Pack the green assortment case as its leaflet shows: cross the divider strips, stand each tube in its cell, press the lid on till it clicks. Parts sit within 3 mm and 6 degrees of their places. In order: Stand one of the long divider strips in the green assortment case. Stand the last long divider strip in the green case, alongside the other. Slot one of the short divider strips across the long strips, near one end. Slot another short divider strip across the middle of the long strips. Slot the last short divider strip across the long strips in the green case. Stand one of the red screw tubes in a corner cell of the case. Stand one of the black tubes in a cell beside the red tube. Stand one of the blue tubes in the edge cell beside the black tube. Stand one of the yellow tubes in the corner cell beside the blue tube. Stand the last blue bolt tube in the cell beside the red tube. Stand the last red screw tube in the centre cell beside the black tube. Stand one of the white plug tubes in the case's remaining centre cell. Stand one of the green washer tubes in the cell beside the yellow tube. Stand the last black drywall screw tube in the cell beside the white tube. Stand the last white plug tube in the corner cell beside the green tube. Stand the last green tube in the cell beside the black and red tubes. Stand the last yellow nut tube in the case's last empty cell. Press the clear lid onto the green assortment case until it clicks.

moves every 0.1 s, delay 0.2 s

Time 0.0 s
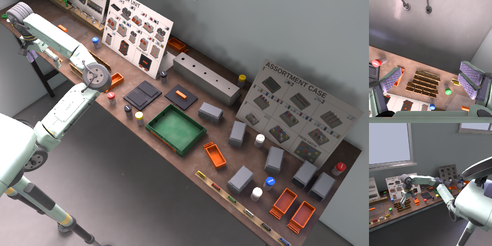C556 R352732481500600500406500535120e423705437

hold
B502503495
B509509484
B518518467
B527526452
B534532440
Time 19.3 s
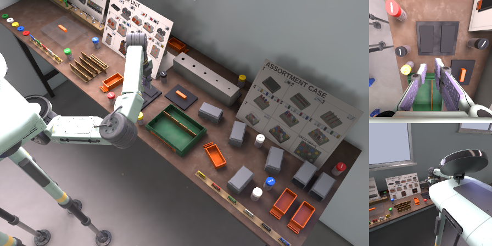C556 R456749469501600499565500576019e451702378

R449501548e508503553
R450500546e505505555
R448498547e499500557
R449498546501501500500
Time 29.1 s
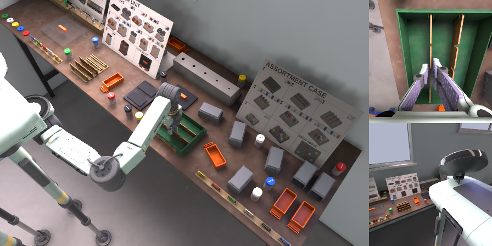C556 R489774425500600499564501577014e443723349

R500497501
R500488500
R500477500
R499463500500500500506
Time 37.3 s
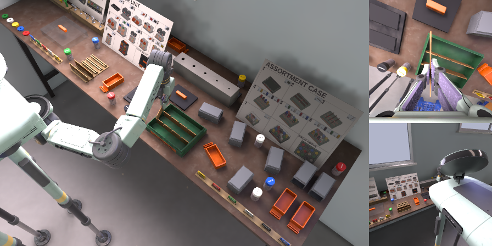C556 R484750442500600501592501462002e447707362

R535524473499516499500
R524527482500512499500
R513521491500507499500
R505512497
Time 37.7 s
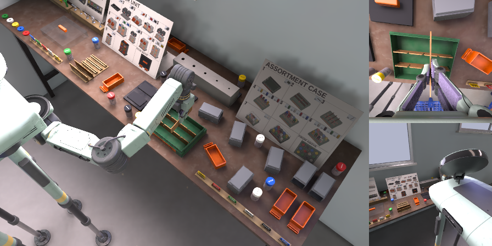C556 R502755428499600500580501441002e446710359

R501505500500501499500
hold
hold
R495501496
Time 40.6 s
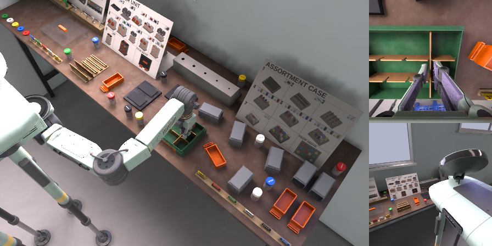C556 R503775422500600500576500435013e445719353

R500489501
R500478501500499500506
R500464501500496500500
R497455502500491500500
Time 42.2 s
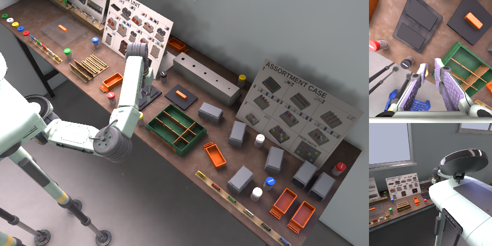C556 R457750456500600500600500490019e448704368

R444500543501483500500
R443499543500484500500
R445499542500484501500
R445499543500484501500
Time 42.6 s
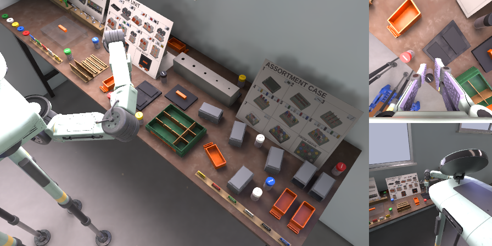C556 R434750473500600500599500515019e452700386

R444500543501483501500e499503565
R443500543501483500500e498514570
R444500542501484501500e491512569
R446500541501484501500e482503564
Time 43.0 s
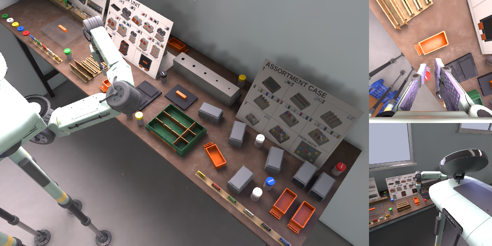C556 R411749490500600499593500537019e452697411

R445502541501483500500e476499561
R446507540501483500500
R453519535501484500500
R463530528501485501500
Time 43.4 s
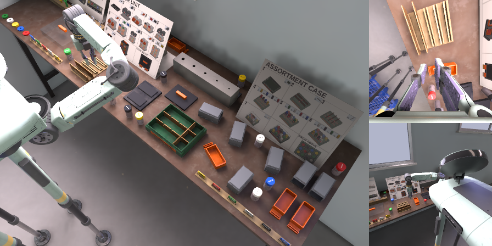C556 R388750507500600500582500558019e445700438

R478531518501488501500
R489525509501492500500
R496515504501496500500
hold
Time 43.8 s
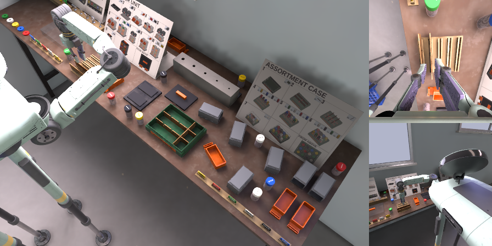C556 R372759518500600500568500573019e436704455

hold
hold
R503508498
R505517497500501500500
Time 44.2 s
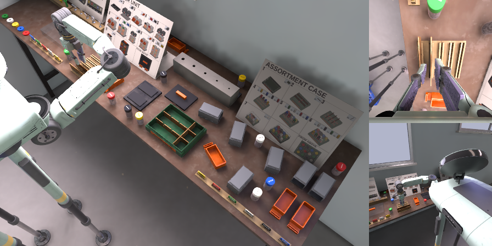C556 R371763519500600500565500576019e436706457

R505523498
R503522500500501500481
R501519501
R500512501
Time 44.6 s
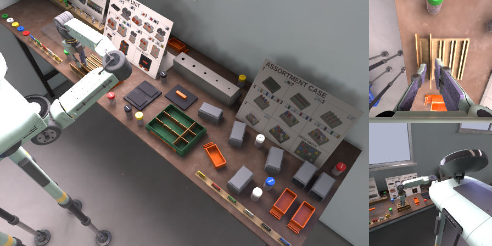C556 R372768519500600500566500575019e438709456

R500507500
hold
hold
hold
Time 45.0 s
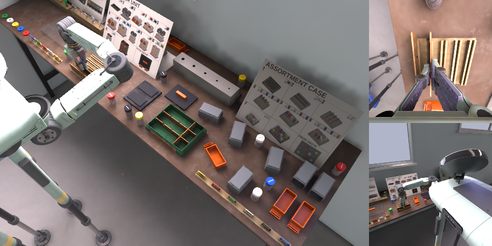C556 R372774519500600500566500575002e438711457

hold
R501495501
R501488501
R501480500
R501475500
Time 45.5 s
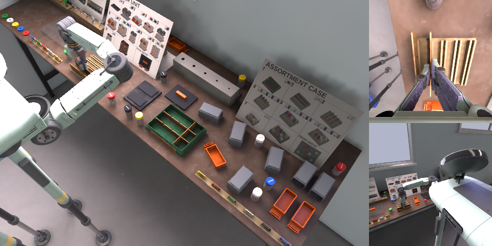C556 R373773519500600500566500575002e438711456

R500470500
R499468500
R499473500
R500482499
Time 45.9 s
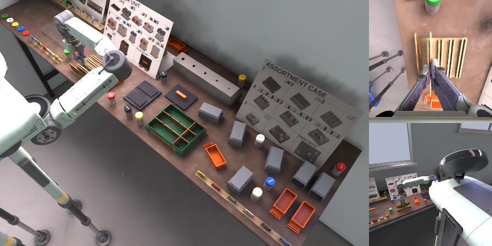C556 R373764519500600500566500575002e437707455

R500491500
R500497500
hold
hold
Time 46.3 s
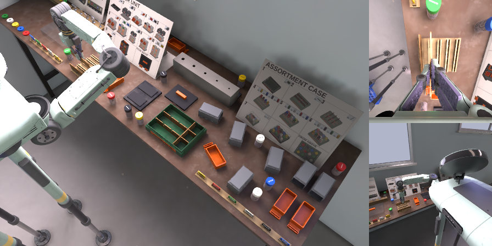C556 R373755519500600500566500575002e436703455

R507495495500503500500
R516490489500506500500
R529486481500510500500
R539487473499514500500
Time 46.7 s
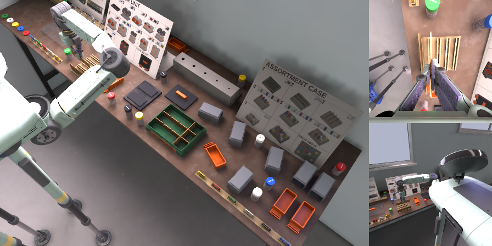C556 R374754517500600500568500573002e437702454

R549492466499517501500
R554498461499519500500
R555501460499519500500
R556501460499519500500e519506438
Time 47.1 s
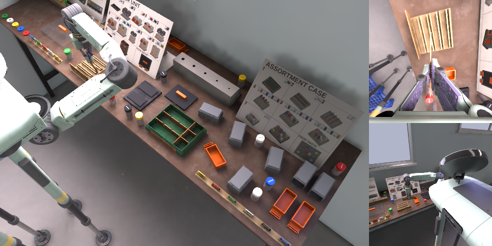C556 R391750506499600501582500558002e445700438

R553501460499518500500e514508440
R555502459499519500500e509508439
R554500460499519499500e504506441
R555499461499519499500
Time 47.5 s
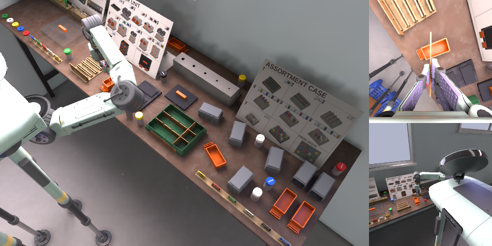C556 R414750490499600500594500534002e454702413

R556499461500519499500
R555501463500519500500
R556500463499519500500
R555499464499519500500
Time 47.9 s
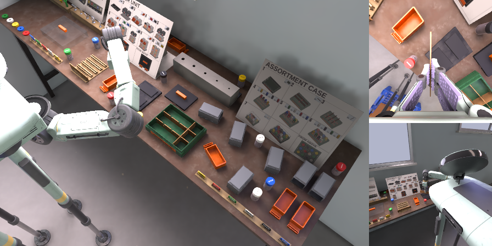C556 R437750474500600501600500508002e455705389

R554499464499519499500
R555500462500519499500
R556500461500518499500
R556500460500519499500
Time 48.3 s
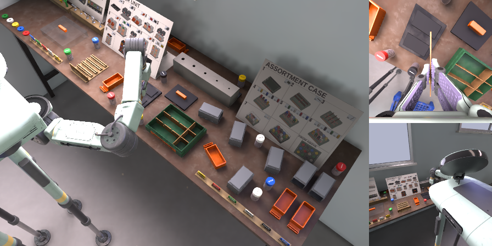C556 R460750459499600500598501480002e451707373

R554501460499519500500
R550503463499518500500
R545513468499518499500
R536523474500517499500
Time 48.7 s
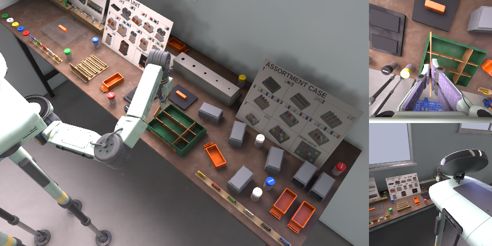C556 R482750443499600500589501455002e448709363

R524527484500513499500
R514523492500509499500
R506514498
hold
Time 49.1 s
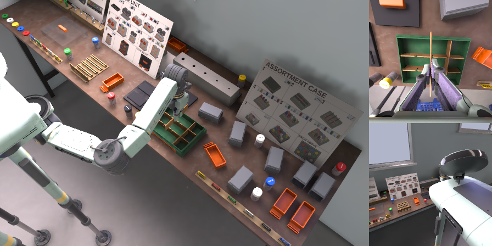C556 R496759434499600500578501437002e447713359

hold
hold
R495501495
R491503491
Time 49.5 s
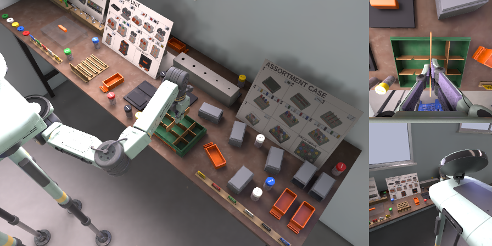C556 R496761433500600500576500435002e447714359

R491506491
R495509496
R498511499
R500511500
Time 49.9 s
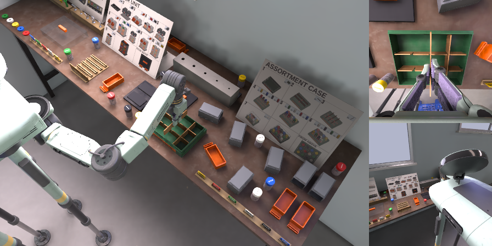C556 R494763430500600500576500435002e445715355

R500510500
R500509501
R500506500
hold
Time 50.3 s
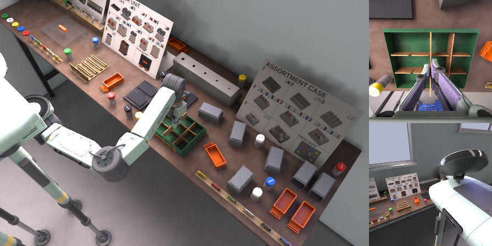C556 R493767430500600500576500435002e445717355

R500500500
hold
R500501501
R500505500
R500510500
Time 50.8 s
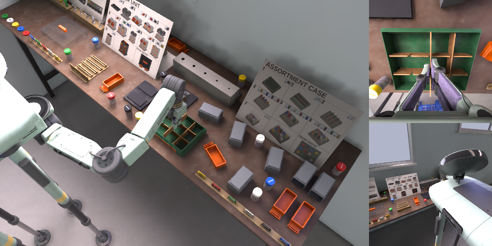C556 R493768430500600500576500435002e445717354

R500512500
R500512500
R500511500
R501508500
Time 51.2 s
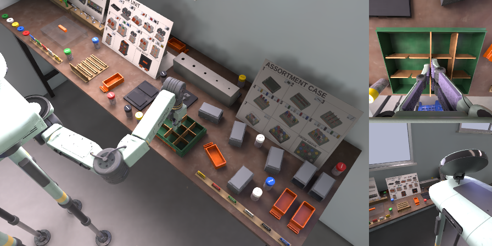C556 R493772430500600500576500435002e445719354

R501504500
hold
hold
R500501500500500500514
R500501500499500500507
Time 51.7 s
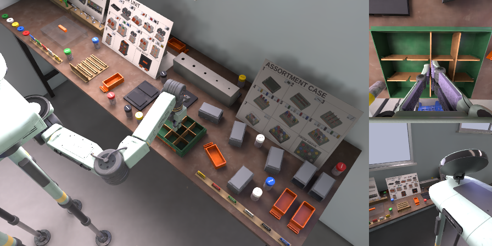C556 R494774430500600500576500435002e446720354

hold
R501499500500500500500
hold
R500496500
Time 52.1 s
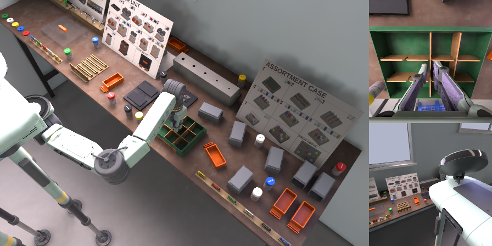C556 R494774430500600500576500435013e446720354

R500489500
R500479500500499500506
R501467500500496500500
R498458502500492500500e500483506
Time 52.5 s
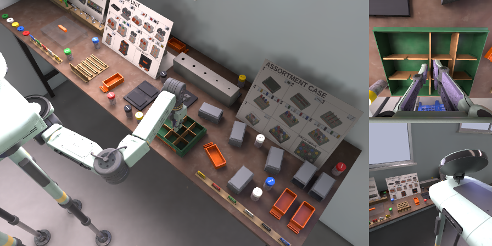C556 R494771430500600500576500435013e446719354

R486454509500486500500e499482506
R471456517500482500500e499482506
R458472526500481500500
R450489532500482500500
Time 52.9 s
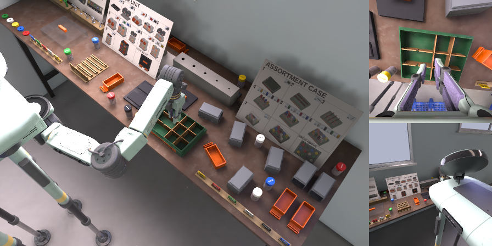C556 R490754433500600500585500447019e445713356

R446501537499483501500
R445503539500483501500
R446502538500484501500
R446501538500484501500
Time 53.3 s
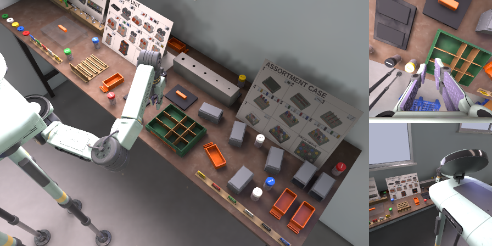C556 R470750446501600500595499470019e446709360

R447500538500484501500
R446499539501483501500
R445499538501483501500
R445499538500483501500
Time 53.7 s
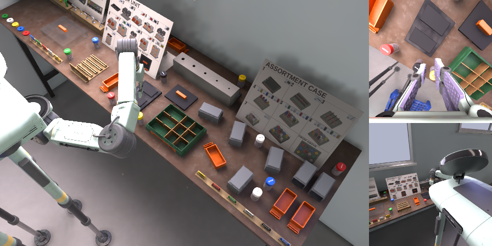C556 R448750461500600500600500493019e450706371

R445500538500484500500
R443501539500484500500
R443501538501484501500
R443501539501483501500
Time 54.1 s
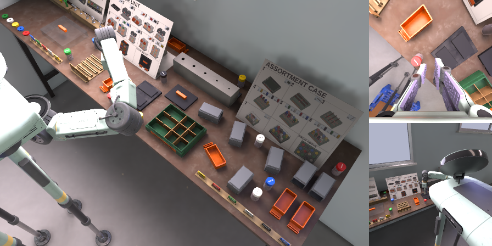C556 R425749476501600499599499516019e454702389

R442501538501483501500
R443501537500484501500
R445501536500484501500e486504564
R445501537501483500500e484515569
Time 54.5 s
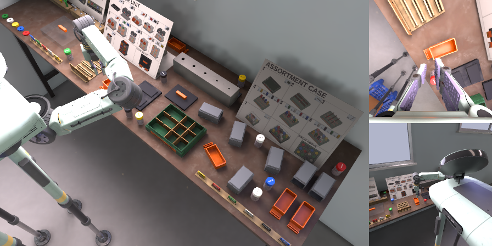C556 R401750491500600500592500539019e452698414

R446503537501483500500e479515565
R448507536501483501500
R458519529501484501500
R470529522501486500500
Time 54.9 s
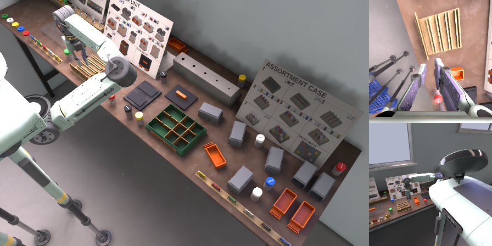C556 R379750506501600499580500560019e444701441

R482530514501489500500
R490524508501493501500
R497514502501496501500
hold
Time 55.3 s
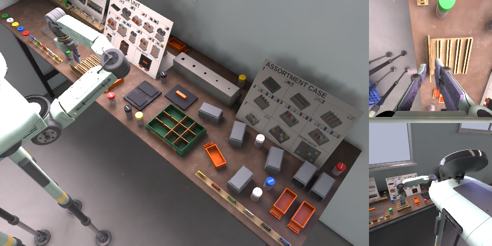C556 R367761514500600499567500574019e436706456

R501501500500500500500
hold
hold
R502508498
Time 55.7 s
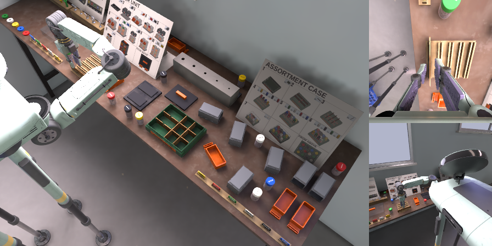C556 R366763514500600500566500575019e436708457

R504515496500499500500
R504521496
R502521498500500500481
R500518499500500500500
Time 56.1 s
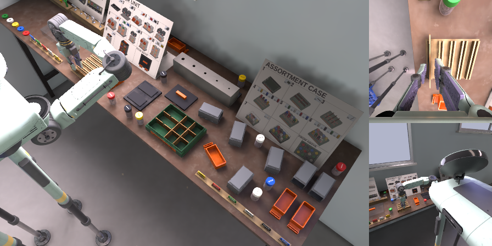C556 R367767513500600500566500576019e437709457

R500513500
R499507500
hold
hold
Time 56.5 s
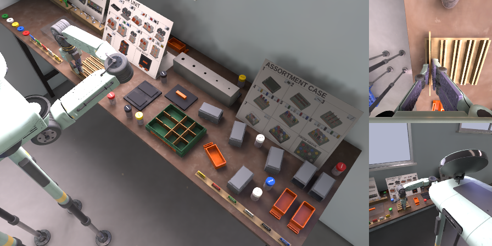C556 R368774513500600500565500576003e438712457

hold
hold
R501494501
R501487501
R500480501
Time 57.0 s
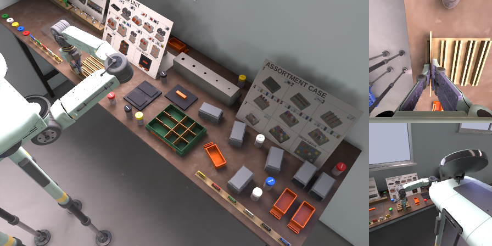C556 R367774513500600500565500576002e438713457

R500475501
R500471500
R501469500
R501474499
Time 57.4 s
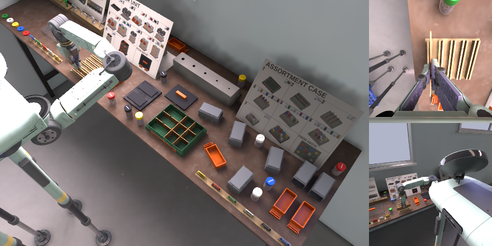C556 R368765513500600500565500576002e438709456

R500481500
R500491499
hold
R500500500
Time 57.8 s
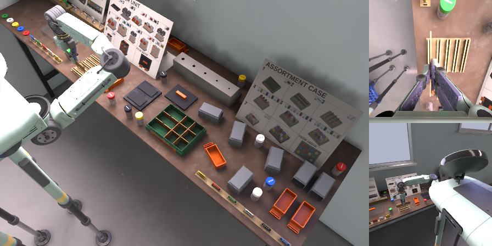C556 R368756513500600500566500576002e437704455

hold
R501499500
R507495495500503500500
R516491490500507500500
R529488482500512500500
R541489475500516500500
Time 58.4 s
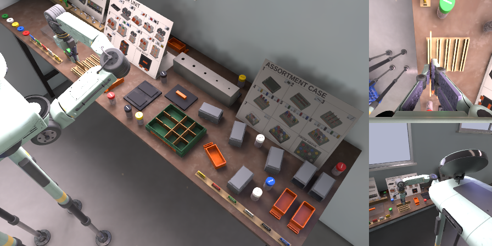C556 R369755512500600500566500575002e437703454

R551493469500519500500
R556498464499520500500
R558501462499521500500e524507438
R558501462499521500500
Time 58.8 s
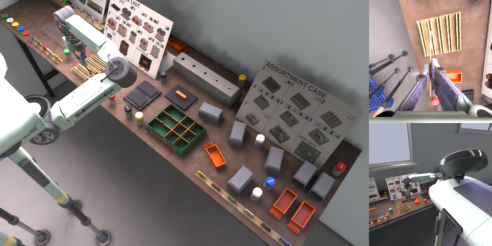C556 R384750503500600501581500559002e446701438

R557501463499520500500
R557501463499520500500
R557501463499521499500
R558501464499522499500
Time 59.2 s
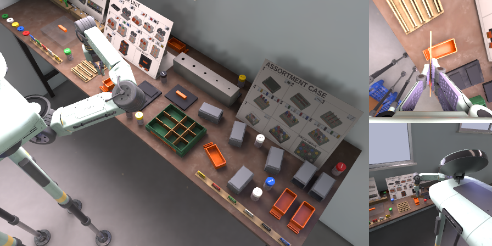C556 R408751488499600501594500533002e455705411

R558500465499521499500
R558499466500520500500
R560499465500521500500
R560500464500521500500e487498459
